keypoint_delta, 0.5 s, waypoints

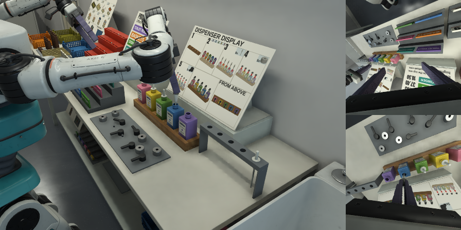R 10 434 915, 26 97 2, -10 0 100, 7. L -356 355 1237, 59 77 -22, -32 48 81, 128. Base. Camera 1445, 0 51 86, 100 0 0

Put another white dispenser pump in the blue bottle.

R500512499499500509501500495 L500500501
